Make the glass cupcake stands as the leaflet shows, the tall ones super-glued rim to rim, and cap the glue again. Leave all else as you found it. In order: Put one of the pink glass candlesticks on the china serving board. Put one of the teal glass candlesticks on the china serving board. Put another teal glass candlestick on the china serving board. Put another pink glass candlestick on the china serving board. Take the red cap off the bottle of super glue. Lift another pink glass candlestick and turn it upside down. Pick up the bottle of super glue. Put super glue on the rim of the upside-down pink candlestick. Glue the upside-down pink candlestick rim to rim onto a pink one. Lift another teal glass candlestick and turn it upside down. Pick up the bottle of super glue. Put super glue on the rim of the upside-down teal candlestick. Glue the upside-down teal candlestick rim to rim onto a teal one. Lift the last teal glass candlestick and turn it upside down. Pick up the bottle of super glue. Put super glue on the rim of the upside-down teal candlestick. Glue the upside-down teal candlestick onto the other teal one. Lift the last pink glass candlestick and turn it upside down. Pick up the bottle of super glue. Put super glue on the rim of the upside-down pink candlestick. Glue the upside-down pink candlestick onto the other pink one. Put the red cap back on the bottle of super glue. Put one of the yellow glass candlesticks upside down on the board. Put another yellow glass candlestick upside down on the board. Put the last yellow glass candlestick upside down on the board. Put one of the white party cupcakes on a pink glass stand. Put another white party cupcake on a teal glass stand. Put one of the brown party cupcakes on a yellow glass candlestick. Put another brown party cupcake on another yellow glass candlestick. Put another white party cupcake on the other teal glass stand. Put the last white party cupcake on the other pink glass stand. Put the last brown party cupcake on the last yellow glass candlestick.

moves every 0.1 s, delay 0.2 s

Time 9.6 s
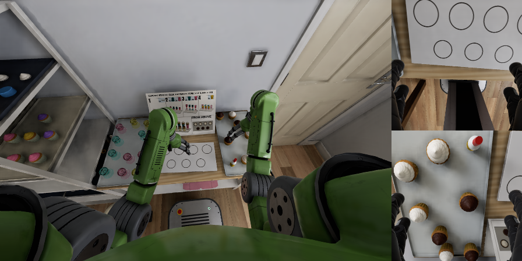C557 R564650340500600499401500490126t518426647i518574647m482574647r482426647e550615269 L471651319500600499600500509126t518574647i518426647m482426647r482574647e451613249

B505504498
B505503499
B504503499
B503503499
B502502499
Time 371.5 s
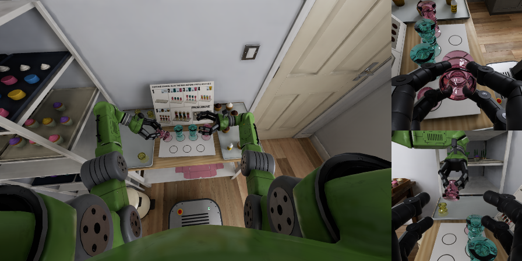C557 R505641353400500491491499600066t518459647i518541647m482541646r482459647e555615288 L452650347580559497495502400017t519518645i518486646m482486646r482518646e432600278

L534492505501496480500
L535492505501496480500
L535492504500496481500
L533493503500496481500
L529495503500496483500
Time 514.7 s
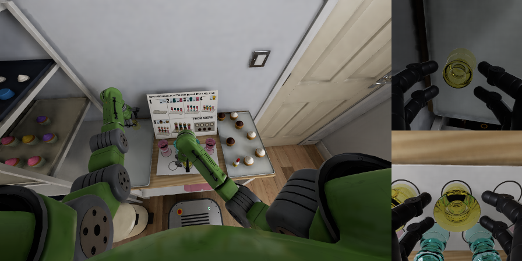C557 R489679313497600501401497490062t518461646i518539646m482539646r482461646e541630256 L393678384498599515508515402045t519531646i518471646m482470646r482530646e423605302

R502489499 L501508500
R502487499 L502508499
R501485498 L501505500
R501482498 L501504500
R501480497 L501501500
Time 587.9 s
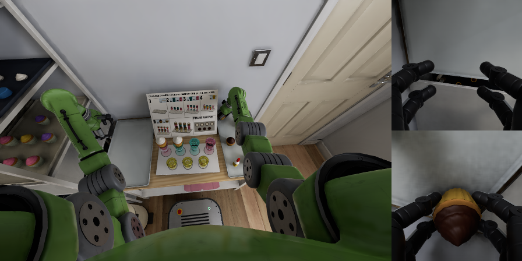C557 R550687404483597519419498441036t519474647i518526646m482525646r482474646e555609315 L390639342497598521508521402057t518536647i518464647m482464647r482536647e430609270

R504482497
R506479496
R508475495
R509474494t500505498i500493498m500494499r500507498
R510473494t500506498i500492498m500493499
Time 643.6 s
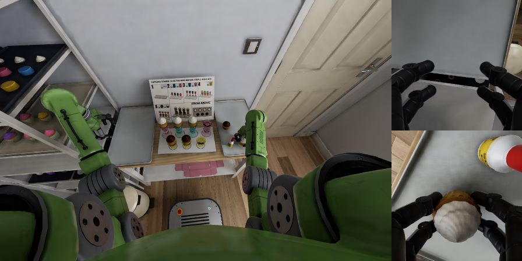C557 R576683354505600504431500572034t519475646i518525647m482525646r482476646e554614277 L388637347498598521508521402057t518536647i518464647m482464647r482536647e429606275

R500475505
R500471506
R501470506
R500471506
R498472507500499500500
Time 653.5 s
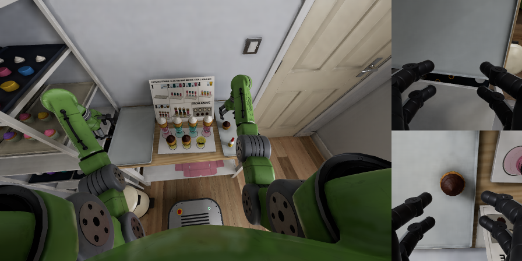C557 R554661386499600509400500491060t518462646i518538647m482538647r482462647e551606303 L388637347498598521508521402057t518536647i518464647m482464647r482536647e429606275

R500524501
R500522500
R500521499
R500520499
R499518499
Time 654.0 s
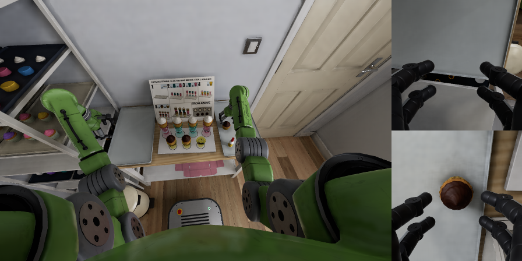C557 R555675387499600509400500491060t518462646i518538647m482538647r482462647e551610304 L388637347498598521508521402057t518536647i518464647m482464647r482536647e429606275

R500516499
R500514499
R501512499
R500510499
R500507499
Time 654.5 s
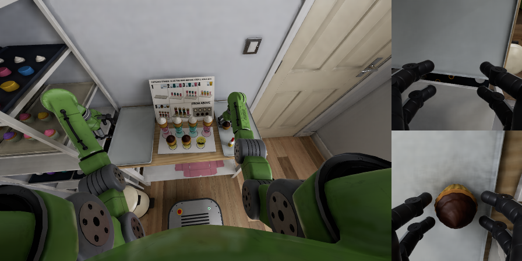C557 R555684387499600509400500491060t518462646i518538647m482538647r482462647e551613305 L388637347498598521508521402057t518536647i518464647m482464647r482536647e429606275

R500504499
hold
hold
hold
Rt500505500i500495500m500495500r500505500
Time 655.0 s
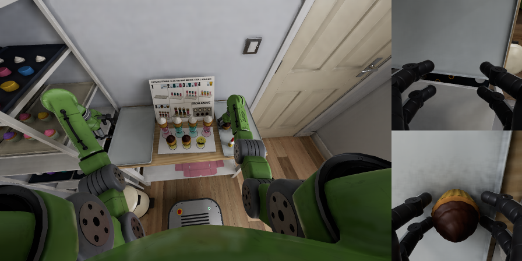C557 R555687387499600510400500491060t518462646i518538647m482538647r482462647e551614305 L388637347498598521508521402057t518536647i518464647m482464647r482536647e429606275

hold
Ri500495500m500495500r500505500
Rt500505500i500495500m500495500r500505500
Ri500495500m500495500r500505500
Rt500504500i500495500m500495500r500505500
Rt500504500i500495500m500495500r500505500
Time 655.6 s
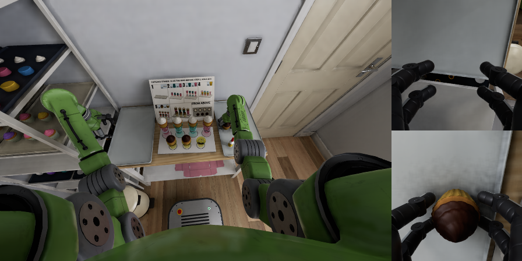C557 R555687387499600510400500491048t518468646i518532647m482532647r482468647e551614305 L388637347498598521508521402057t518536647i518464647m482464647r482536647e429606275

Rt500504500i500495500m500495500r500506500
Rt500504500i500495500m500495500r500505500
Rt500504500i500495500m500495500r500506500
Rt500499500i500500499m500498500r500501500
Rt500503499i500494498m500495498r500506498
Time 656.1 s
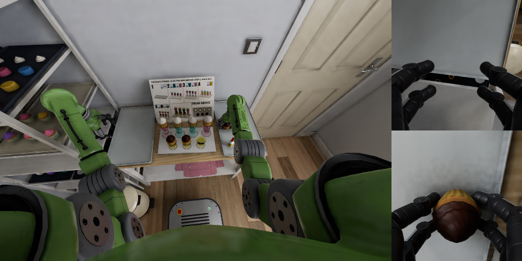C557 R555687387499600510400500491037t518473647i518527647m482525647r482474647e551614305 L388637347498598521508521402057t518536647i518464647m482464647r482536647e429606275

Rt500506498i500490497m500491497r500510497
Rt500506499i500492498m500493498r500508497
Rt500504499i500494499m500495499r500506498
hold
hold
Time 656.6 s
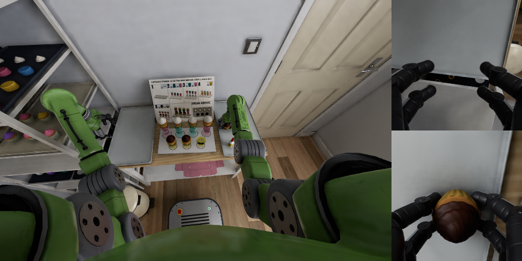C557 R555687387499600510400500491035t518474646i518526646m482524646r482475646e551614305 L388637347498598521508521402057t518536647i518464647m482464647r482536647e429606275

hold
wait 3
R501497499
R501494499
R500492499
R500490499
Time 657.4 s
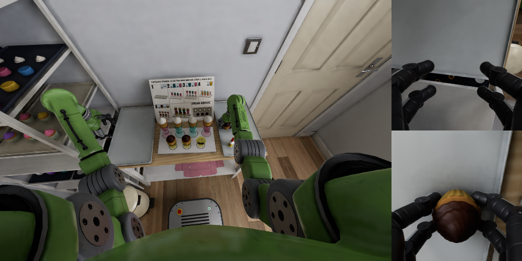C557 R555686387499600510400500491036t518474646i518526646m482524646r482475646e551613304 L388637347498598521508521402057t518536647i518464647m482464647r482536647e429606275

R500487498
R501483495
R501479493
R501476491
R501473490t500504499i500492498m500494498r500507498
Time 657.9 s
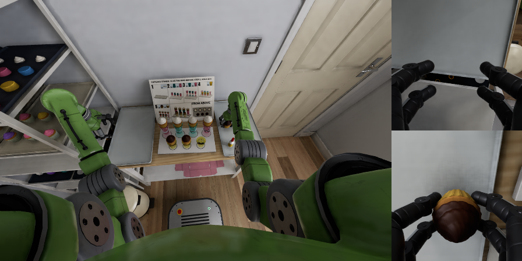C557 R555679386499599510400500491036t518474646i518526646m482524646r482475646e551612302 L388637347498598521508521402057t518536647i518464647m482464647r482536647e429606274

R501472489t500505499m500493498r500508498
R500473488i500491498m500492498
R499476485
R497478481
R494481476r500509498
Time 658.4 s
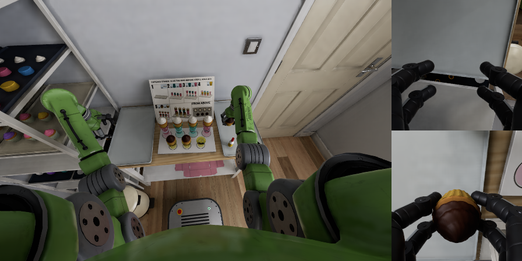C557 R555665380499599510400500491035t518474646i518525646m482524646r482475646e551609297 L388637347498598521508521402057t518536647i518464647m482464647r482536647e429606275

R491484471
R490488468
R488490467
R484493470
R480495473
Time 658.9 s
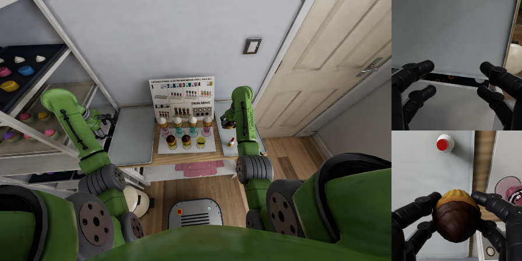C557 R550657366500599511400501491035t518474646i518525646m482524646r482475646e549609283 L388637347498598521508521402057t518536647i518464647m482464647r482536647e429606275

R476498478
R473500481
R470502484
R469502486
R470503487
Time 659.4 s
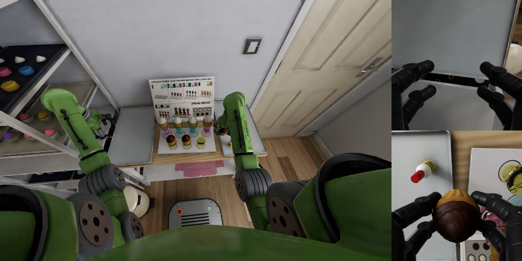C557 R537656355500599510400501491035t518474646i518525646m482524646r482475646e546609274 L388637347498598521508521402057t518536647i518464647m482464647r482536647e429606275

R471503489
R472504492
R473505496
R474507498
R476508500
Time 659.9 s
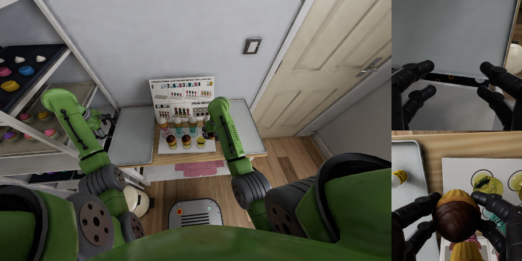C557 R522658351500600510400501491035t518474646i518525646m482524646r482475646e543609272 L388637347498598521508521402057t518536647i518464647m482464647r482536647e429606275

R479508500
R482508500
R486508500
R491509500
R496509500
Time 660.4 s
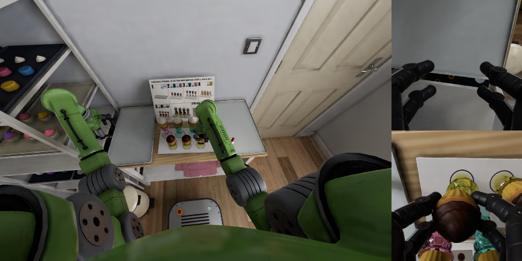C557 R511663351500600509400501491035t518474646i518525646m482524646r482475646e540610274 L388637347498598521508521402057t518536647i518464647m482464647r482536647e429606275

R498508499
R499505499
R500503499
hold
hold
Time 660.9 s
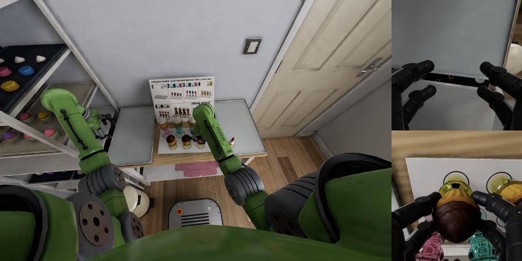C557 R509667351499600510400500491035t518474646i518525646m482524646r482475646e539612275 L388637347498598521508521402057t518536647i518464647m482464647r482536647e429606275

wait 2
R501500499
hold
R501501499
R502502499
R502503499
R502503499
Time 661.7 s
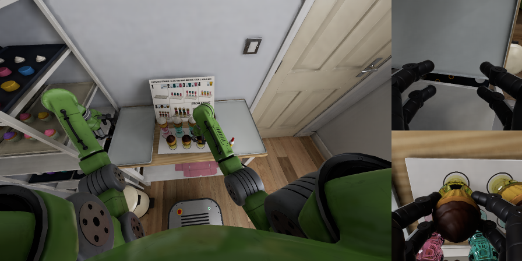C557 R509668351499600510400500491035t518474646i518525646m482524646r482475646e539612274 L388637347498598521508521402057t518536647i518464647m482464647r482536647e429606275

R501502499
R501502499
R501502499
R501502499
hold
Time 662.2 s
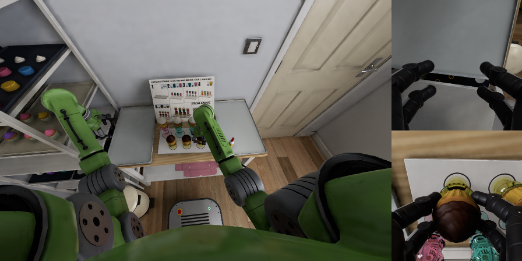C557 R510669351499600510400500491035t518474646i518525646m482524646r482475646e539613274 L388637347498598521508521402057t518536647i518464647m482464647r482536647e429606275

R500501499
R500502499
R501499499i500493499m500494499r500507499
hold
hold
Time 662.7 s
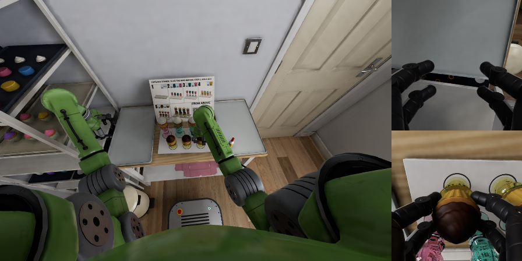C557 R509670351499600510400500491035t518474646i518525646m482524646r482475646e539613274 L388637347498598521508521402057t518536647i518464647m482464647r482536647e429606275

Ri500492498
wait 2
Ri500493498
Rt500502499i500497499m500498499r500503499
Rt500499500i500501500m500501500r500499500
Ri500501500
Rt500498500i500502500m500502500r500498500
Rt500498500i500502500m500502500r500498500
Rt500496500i500504500m500504500r500496500
Rt500491500i500509500m500510500r500490500
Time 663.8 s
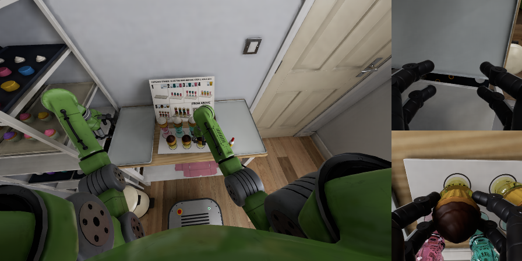C557 R510670351499600510400500491039t519472646i518527647m482526647r482473647e539613274 L388637347498598521508521402057t518536647i518464647m482464647r482536647e429606275

Rt500493500
Rt500495500
hold
Rr500499500
hold
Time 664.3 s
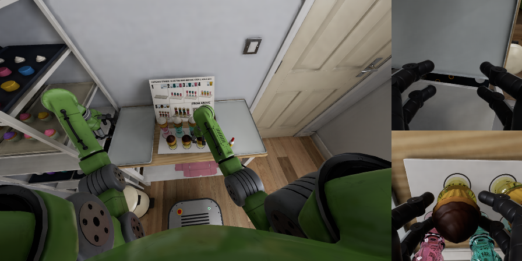C557 R510670351499600510400500491056t519464646i518536647m482536646r482463647e539613274 L388637347498598521508521402057t518536647i518464647m482464647r482536647e429606275

hold
R501499499
R501497499
R501494499
R501492499
R501490499
R500488499
R500486499
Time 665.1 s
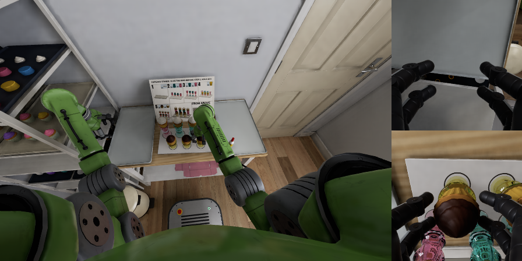C557 R510667351499600510400500491056t519464646i518536647m482536646r482463647e539612274 L388637347498598521508521402057t518536647i518464647m482464647r482536647e429606275

R500484499
R501481499
R502479499
R502478499
R503476499
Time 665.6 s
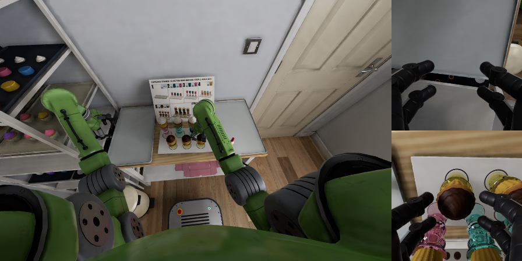C557 R510659351499599510400500491056t519464646i518536647m482536646r482463647e539608275 L388637347498598521508521402057t518536647i518464647m482464647r482536647e429606275

R507475500
R513476501
R520478504
R527481506
R532482507
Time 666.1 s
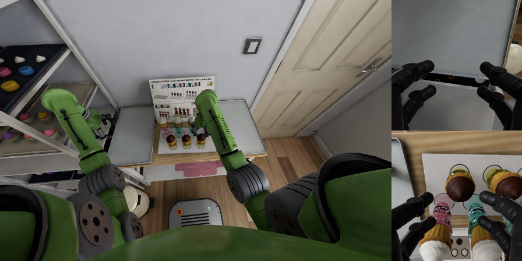C557 R513647352499599510400500491056t519464646i518536647m482536646r482463647e540603276 L388637347498598521508521402057t518536647i518464647m482464647r482536647e429606275

R534483506
R534483506
R534485507
R535487508501502500500
R537491509
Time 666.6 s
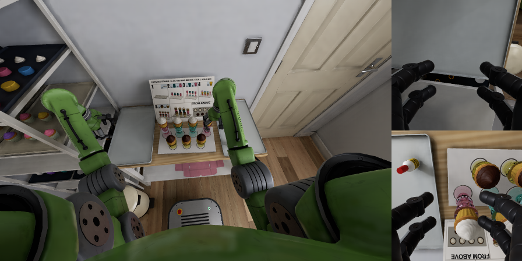C557 R532637356499600510400500491056t519464646i518536647m482536646r482463647e544602279 L388637347498598521508521402057t518536647i518464647m482464647r482536647e429606275

R538494510502503499500
R539496511502504499500
R539497511503504500500
R539497510503503500500
R538497510502503499500
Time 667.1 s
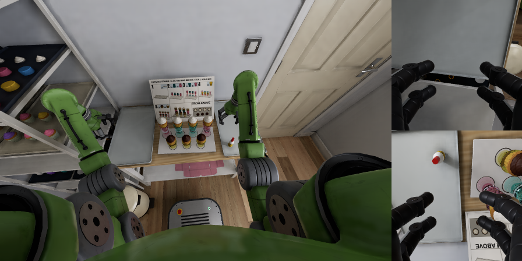C557 R549634361499599512400500496056t519464646i518536647m482536646r482463647e549602283 L388637347498598521508521402057t518536647i518464647m482464647r482536647e429606275

R538497510502504499500
R538496511503504499500
R538496510503504499500
R538496509503503500500
R538496509503503500500
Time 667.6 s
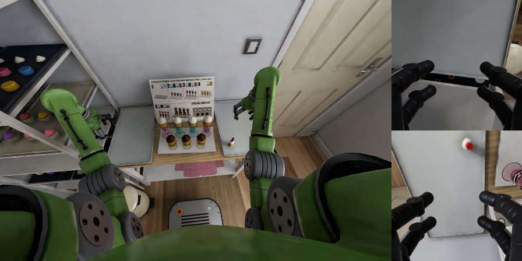C557 R569633367500599516400500502056t519464646i518536647m482536646r482463647e556601288 L388637347498598521508521402057t518536647i518464647m482464647r482536647e429606275

R535496508502503499500
R530498507502503499500
R521498505
R513498504502502500500
R506498501
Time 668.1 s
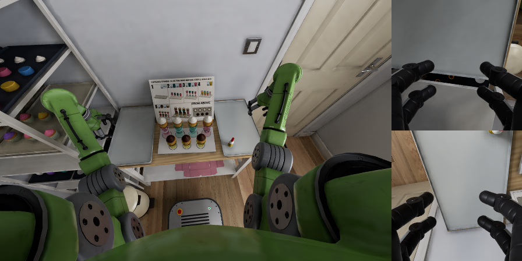C557 R588632372501598519400500507056t519464646i518536647m482536646r482463647e563600294 L388637347497598521508521402057t518536647i518464647m482464647r482536647e428606275

Re502510507
R500499499
hold
hold
hold
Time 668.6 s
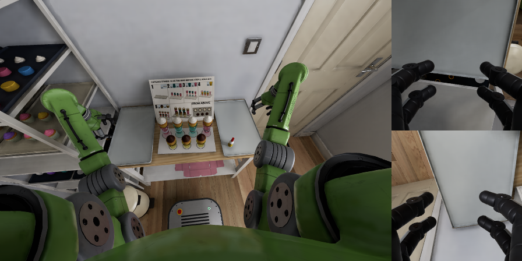C557 R590631373501598520400500508056t519464646i518536647m482536646r482463647e564601294 L388637347497598521508521402057t518536647i518464647m482464647r482536647e429606275

hold
hold
hold
hold
hold
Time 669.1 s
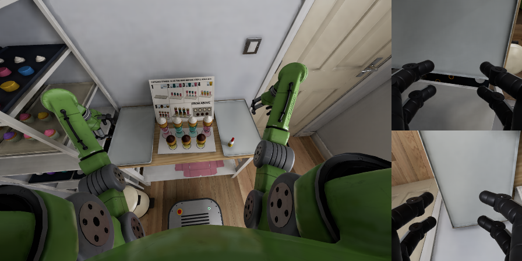C557 R590631373501598520400500508056t519464646i518536647m482536646r482463647e564601294 L388637347497598521508521402057t518536647i518464647m482464647r482536647e429606275

hold
hold
hold
hold
hold
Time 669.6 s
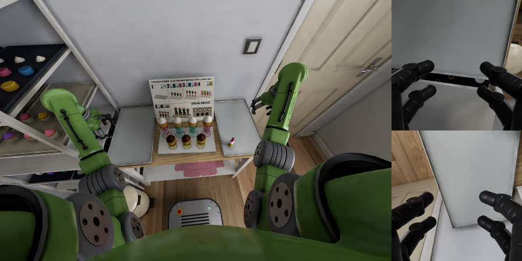C557 R590631373501598520400500508056t519464646i518536647m482536646r482463647e564601294 L388637347497598521508521402057t518536647i518464647m482464647r482536647e429606275

done
